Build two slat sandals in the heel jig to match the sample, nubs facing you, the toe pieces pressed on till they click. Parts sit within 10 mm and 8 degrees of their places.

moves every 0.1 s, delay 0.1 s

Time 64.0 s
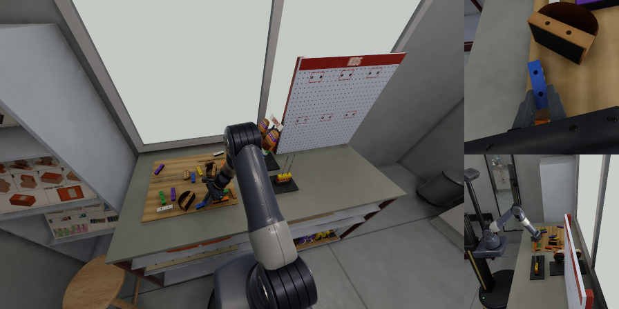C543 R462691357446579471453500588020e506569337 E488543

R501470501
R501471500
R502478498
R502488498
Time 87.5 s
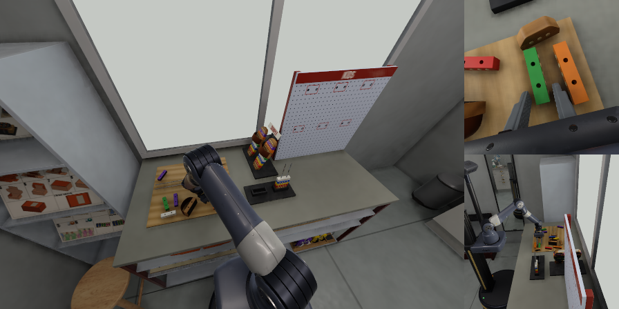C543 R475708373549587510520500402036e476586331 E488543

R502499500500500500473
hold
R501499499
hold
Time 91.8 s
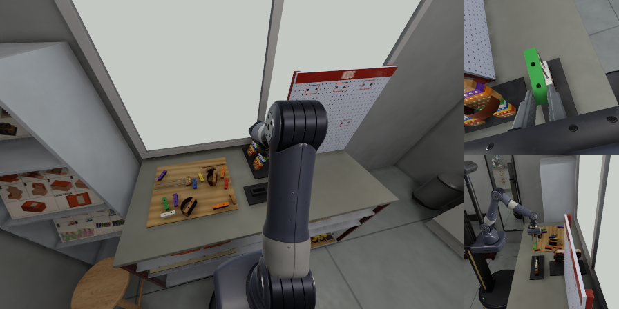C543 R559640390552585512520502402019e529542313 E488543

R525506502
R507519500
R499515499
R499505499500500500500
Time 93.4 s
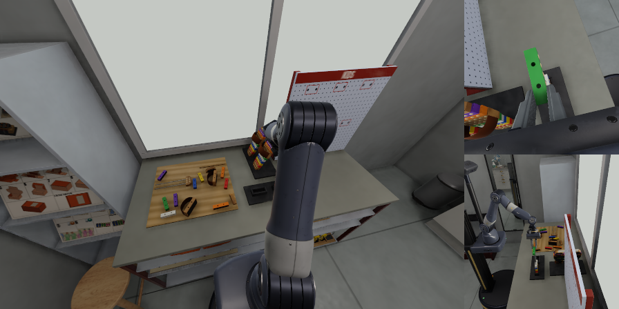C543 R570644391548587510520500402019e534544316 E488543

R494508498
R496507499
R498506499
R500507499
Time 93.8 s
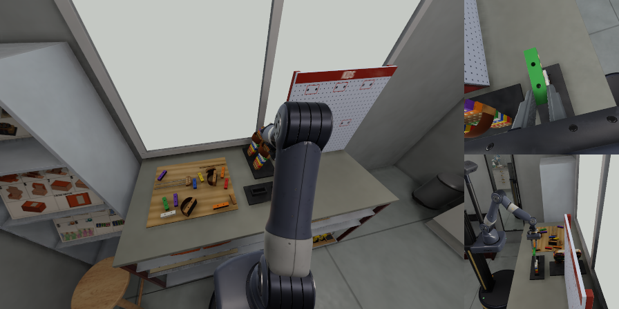C543 R567648390549587510520500402019e533545318 E488543

R500508499
R500506499
hold
hold
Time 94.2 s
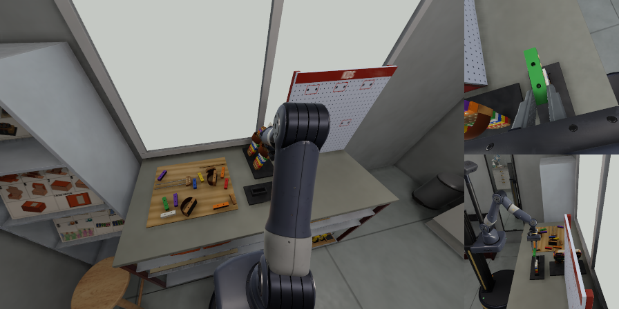C543 R567651390549587510520500402019e533546319 E488543

hold
R501515499
R501531498500500499500
R500541498
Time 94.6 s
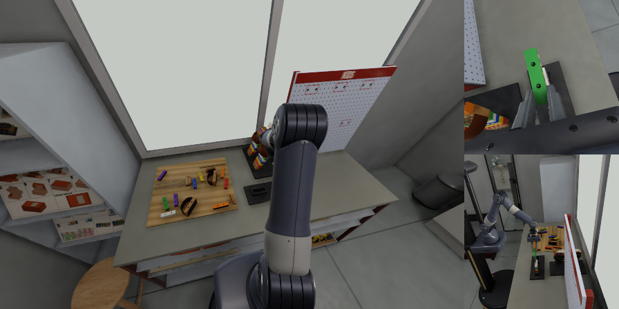C543 R567656390549587510520500402019e534547321 E488543

R499542499
R500540499
R500534499
R500524499
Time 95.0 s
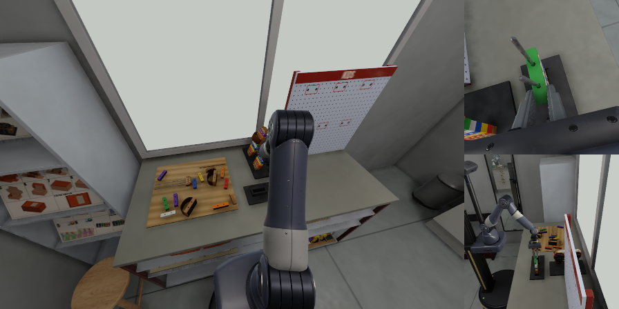C543 R567674390549586510520500402019e534556330 E488543

R500512500500500501515
R500504500500500501512
hold
hold
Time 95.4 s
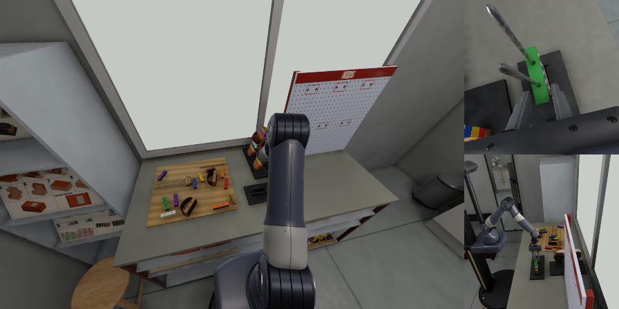C543 R567679390549587510520500402031e535560334 E488543

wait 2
R493490498
R484482498
R473485501
R465493506500501502540
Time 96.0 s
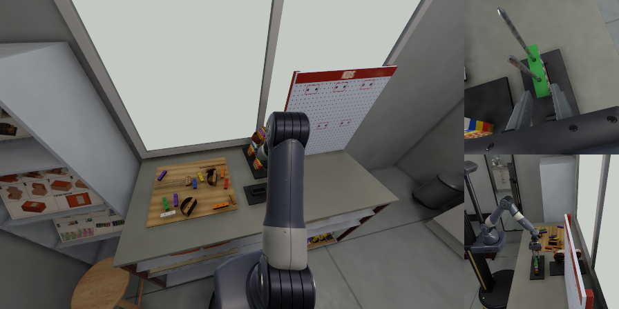C543 R564675390549587510520500402031e532557332 E488543

R457500509499503506540
R452504510499504508540
R448506511499504509540
R449506511499504510540
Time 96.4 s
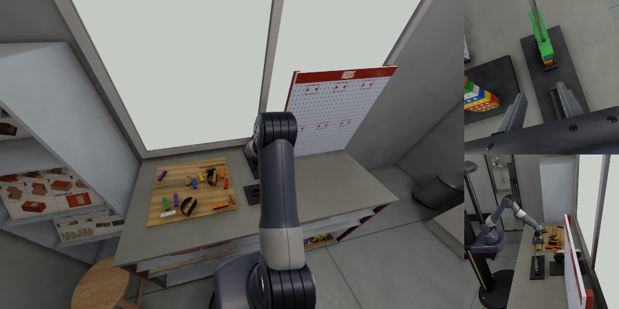C543 R545674394543590508517500401054e524559333 E488543

R448507511499504511540
R448507511500504511539
R448509511500504511500
R448510511499504511500
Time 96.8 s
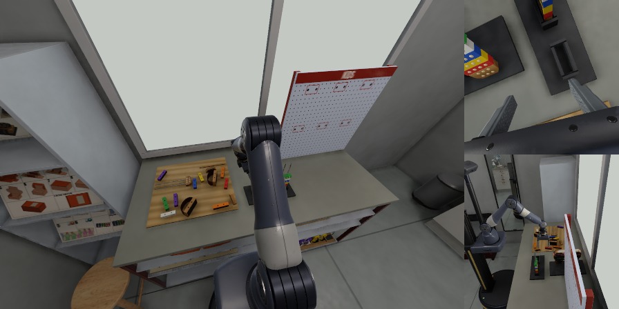C543 R523677399529595504511501401090e517563336 E488543

R448508511499505511500
R448506511499505511500
R448506510499504511500
R447507510500504510500
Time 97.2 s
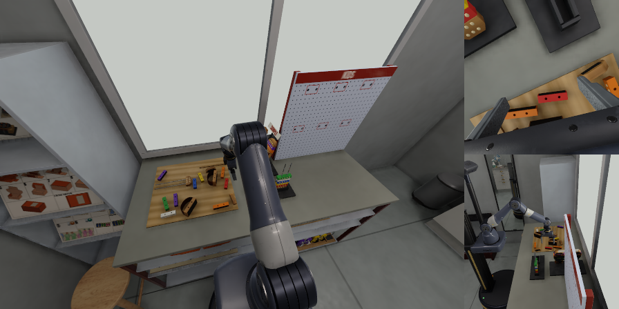C543 R500681404514599501503501400110e509571339 E488543

R449509511500503509500
R454513511500502507500
R466517507
R479518503500501501500
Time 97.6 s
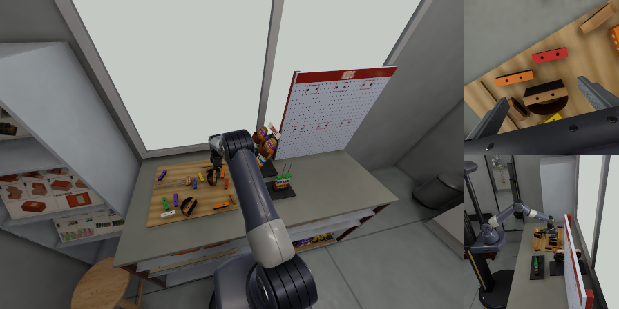C543 R477686409502600500498500400110e501581343 E488543

R490512501
hold
hold
hold
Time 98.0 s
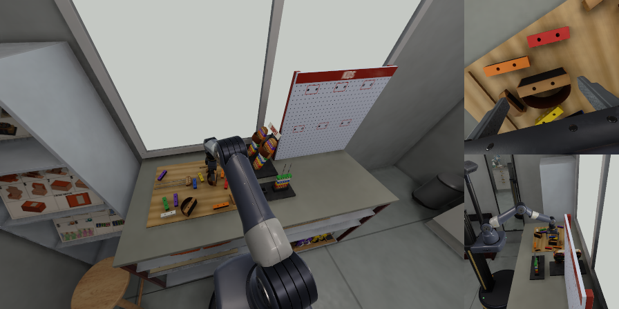C543 R471691410501600500497500400110e498587344 E488543

hold
hold
R502498500
hold
hold
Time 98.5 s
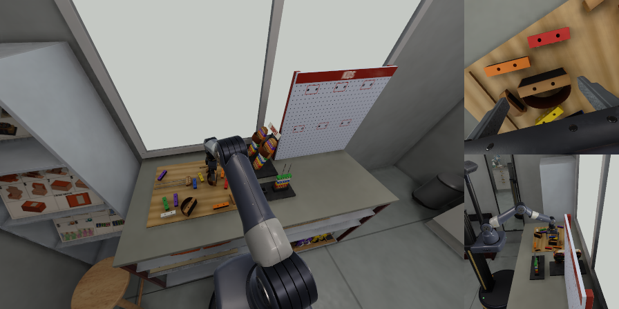C543 R472691411501600500498500400110e498587344 E488543

hold
R500508497500500501500
R499517496
R499520497
R499519498
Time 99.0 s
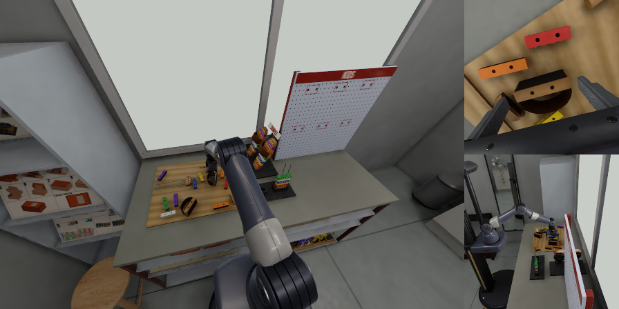C543 R471696410500600500498500400110e498588345 E488543

R500517498
R501514498
R501508498
hold
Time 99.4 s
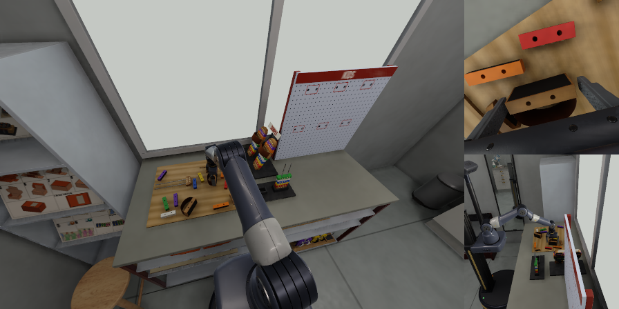C543 R471703409500600500498500400110e497593346 E488543

hold
R501499500500500501474
hold
hold
hold
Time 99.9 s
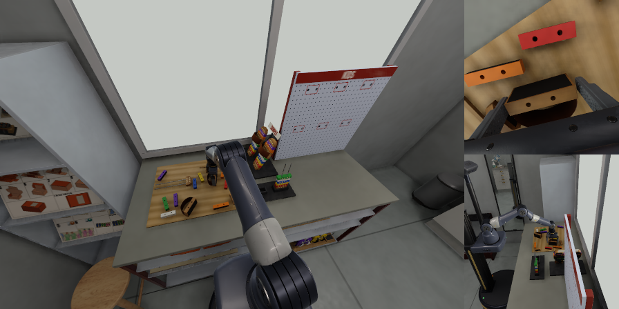C543 R471703409499600500498500400100e497594346 E488543

hold
hold
R501495499
R501486499
R501476500
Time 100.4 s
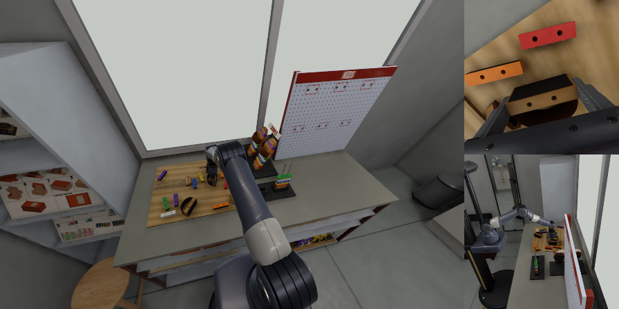C543 R471703409499600500498500400095e497593346 E488543

R501469500
R501470500
R501474500
R501482499
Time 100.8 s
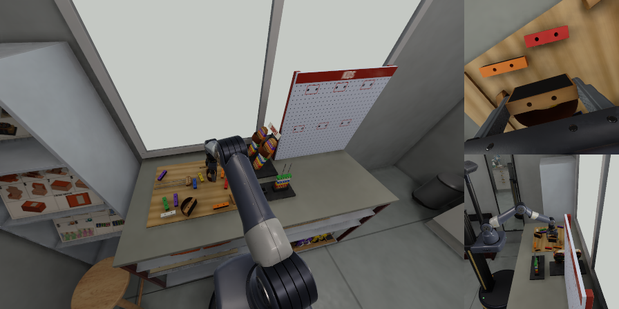C543 R471691410499600500498500400095e498586344 E488543

R501491499
hold
hold
hold
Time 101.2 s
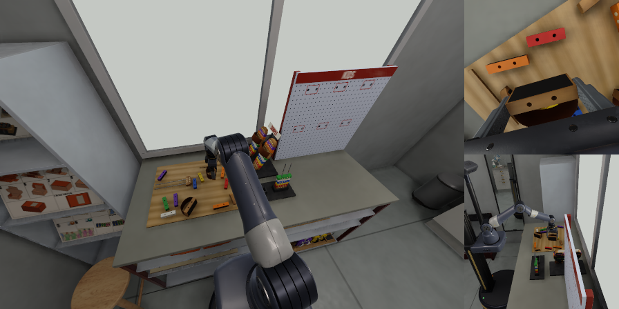C543 R471687409499600500498500400095e498583343 E488543

hold
R512489497500498500500
R525479495500496500500
R535470494501490500500
R540466493500484500500
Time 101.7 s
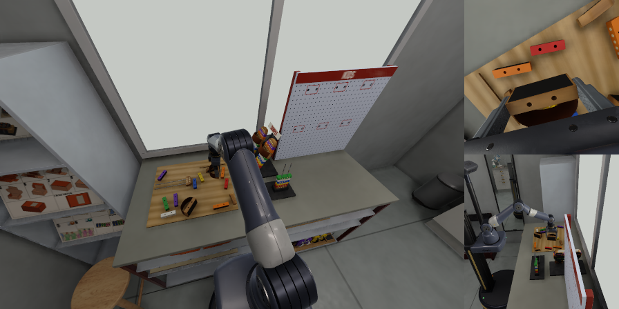C543 R478681408499600500503500400095e501578341 E488543

R544466493500478500500
R545469493500473499500
R546469493500471499500
R546468492499471500500
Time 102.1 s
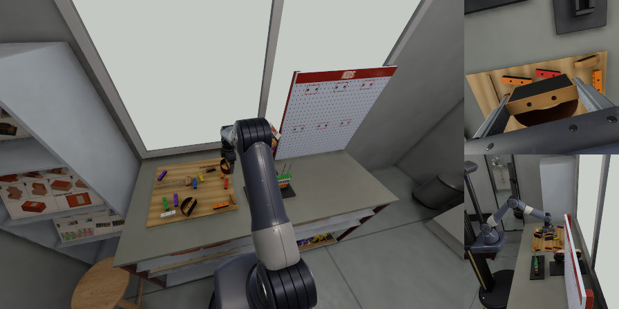C543 R497667405500600501537501407095e512565336 E488543

R545468492499471500500
R543470493500471500500
R544472493500471500500
R545474493500471499500
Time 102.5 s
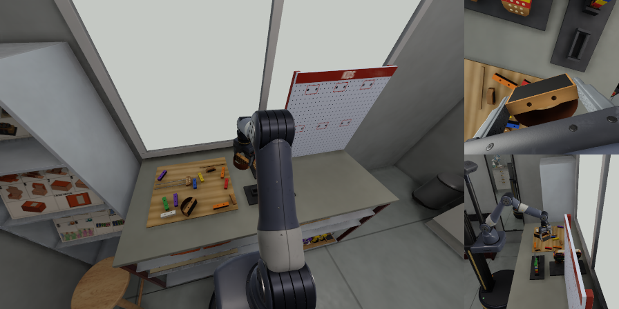C543 R516654402499600500573501432095e522555329 E488543

R547476492500471499500
R548479491500471500500
R551480491500471500500
R552480492500471500500
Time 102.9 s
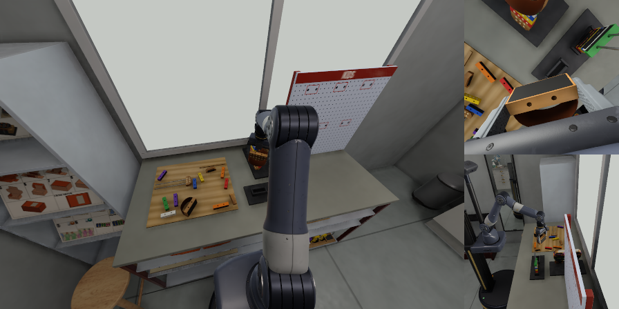C543 R537644399499600500595501470095e531550323 E488543

R551483491500472499500
R553486491500473499500
R551490491500479500500
R548495492500485500500
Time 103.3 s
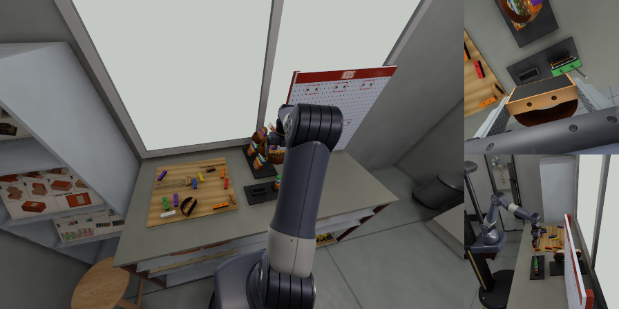C543 R559637396499600500599501510095e541547319 E488543

R538504493500491499500
R524511495
R511508497
R503502498
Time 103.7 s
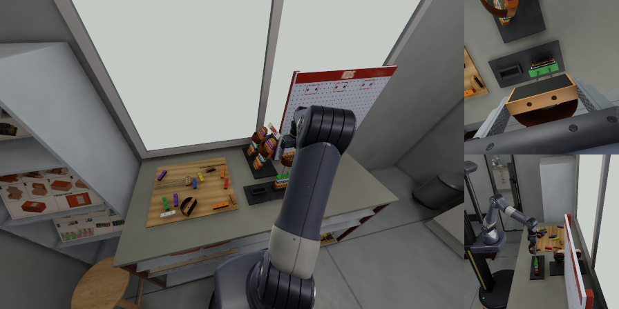C543 R573640393500600500598500521095e547549319 E488543

hold
hold
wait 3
R499499499
hold
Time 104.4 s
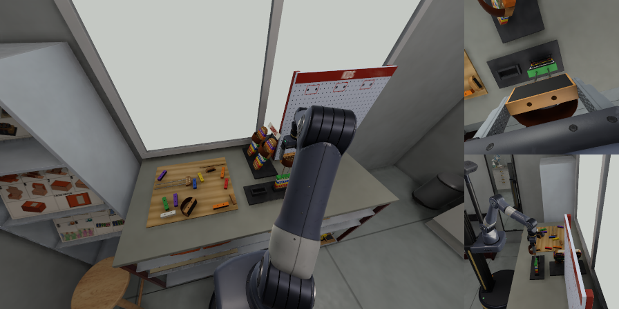C543 R573640393500600500598500521095e548549319 E488543

hold
hold
R501502497
R503506494
R503506495
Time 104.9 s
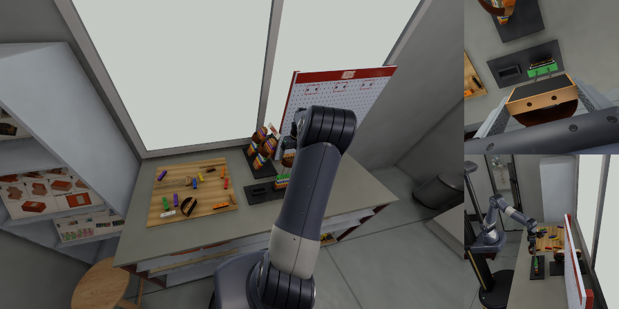C543 R574641392500600500598500521095e548549319 E488543

R501505497
R499506499
R499508499
R499505499
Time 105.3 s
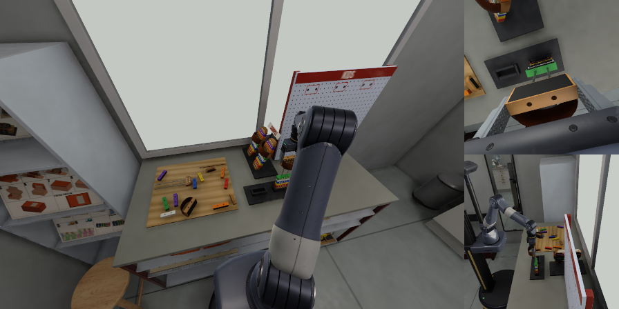C543 R574644392500600500598500521095e548549319 E488543

hold
hold
R501512499
R501526499
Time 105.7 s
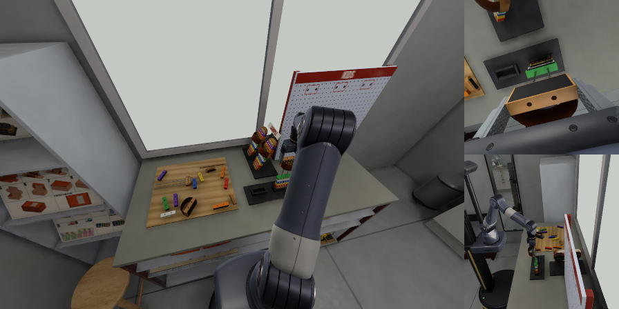C543 R574646392500600500598500521095e548549320 E488543

R501534500
R501535500
R500533499
R500528499
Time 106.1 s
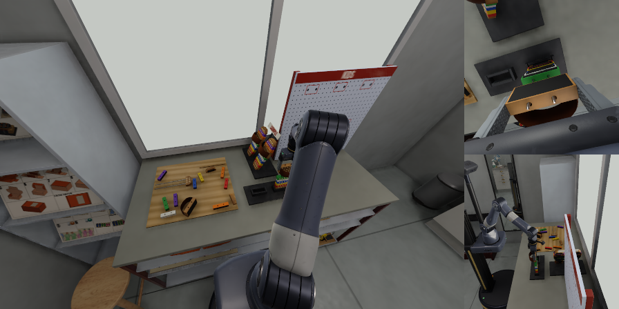C543 R574661392500600499598500521095e550554325 E488543

R500518499
R500509499500500500514
R500503499500500500512
hold
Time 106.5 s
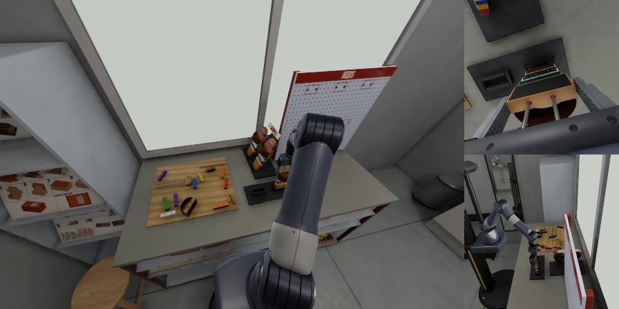C543 R574668392500600499598500521103e552558328 E488543

hold
R500499499
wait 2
R500485499
R500470499
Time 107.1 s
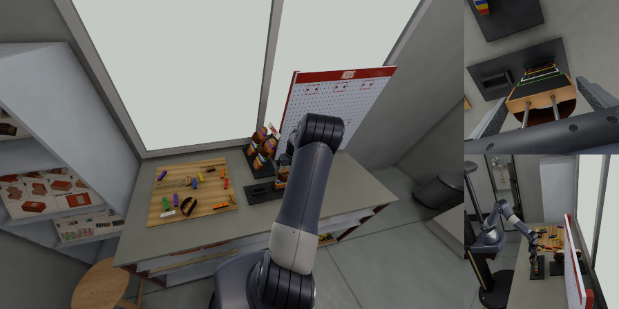C543 R574668391500600499598500521107e552558328 E488543

R496460502500503500500
R489460508500508499500
R476467517500517498500
R464480523500525498500
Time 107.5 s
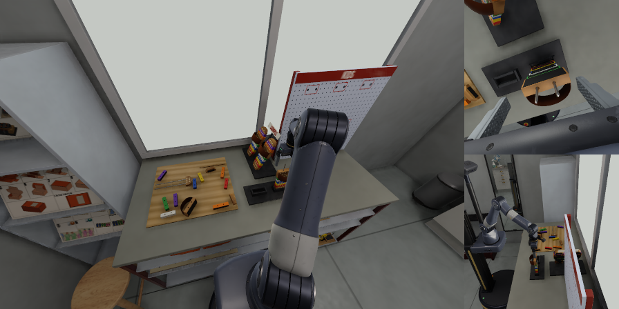C543 R571651395501600500599499512107e548552324 E488543

R456493524499528499500
R450503522498529500500
R450513516498527500500
R452519512498525500500
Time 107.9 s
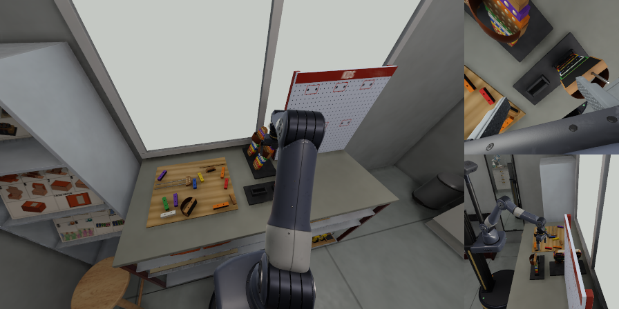C543 R551650405502600497596497470107e540555329 E488543

R453522511498524500500
R454524511498523500500
R454523511499523500500
R452523512500524499500
